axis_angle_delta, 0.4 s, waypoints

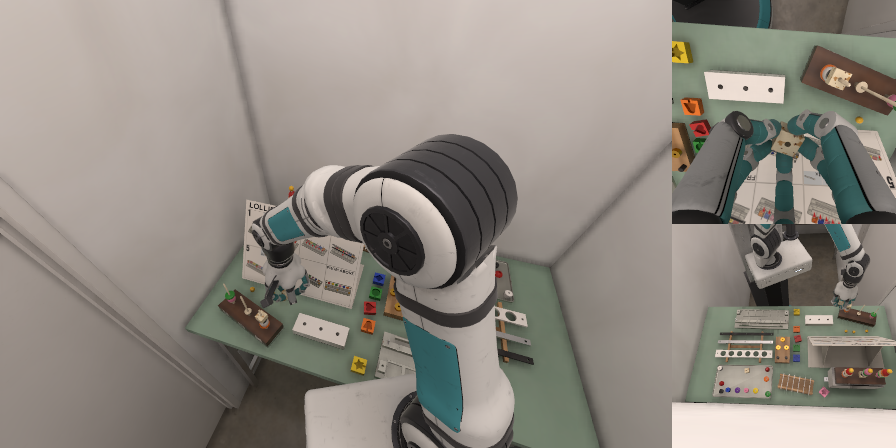R 427 249 207, 0 -1 -100, 97 25 0, 22, tips 0 -18 146, 19 -7 147, 13 16 147, -10 15 146, -19 -6 147. Base. Camera 21 177 878, 69 -10 -72, -14 -99 0

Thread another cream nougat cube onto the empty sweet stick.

position: 2.5 9.4 0.0; rotation: 0.10 0.02 0.99 4.2; gripper: 0.7; thumb: 0.0 0.9 -0.5; index: -1.6 0.8 -0.9; middle: -1.0 -1.5 -0.9; ring: 0.9 -0.9 -0.7; little: 1.5 0.5 -0.7
base: 0.0 0.0 0.0
